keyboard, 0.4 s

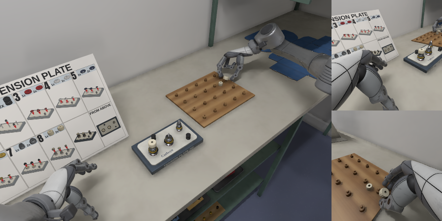R 250 573 833, -28 89 -36, -83 -4 55, 34, tips 15 26 134, 26 76 136, 7 76 135, -11 44 71. L -205 523 277, 38 89 26, 31 14 -94, 104, tips 9 10 133, 25 -112 135, 6 -113 135, -11 -113 131. Base. Camera 601, -3 68 73, 100 4 0

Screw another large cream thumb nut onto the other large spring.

R> s2 x6 thumb 1 4 0 index 0 -6 0 middle 0 -5 0
